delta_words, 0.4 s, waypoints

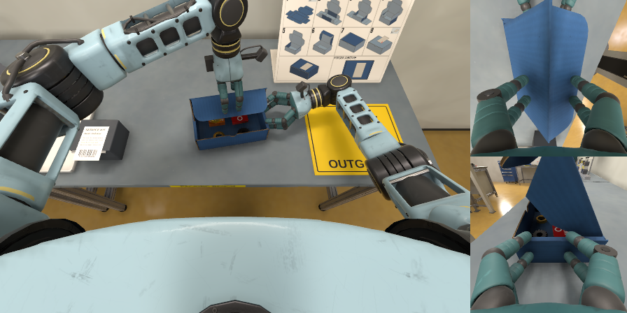R 107 537 389, -93 33 -17, -18 -1 98, 50, tips 19 -33 131, 19 33 131, -19 33 131, -19 -33 131. L -16 426 369, 2 100 -8, 18 -8 -98, 61, tips 19 40 131, 19 -38 131, -19 -38 131, -19 42 131. Base. Head 0 66. Camera 1419, 0 91 41, 100 0 0

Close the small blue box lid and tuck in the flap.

R down 6 tipright 1 close 1t498500500i500499500m500500500r500500500 L left 1 down 15 away 9 tipaway 5 tipleft 1 close 3t500497501i500500500m500500500r500493500 B500500500
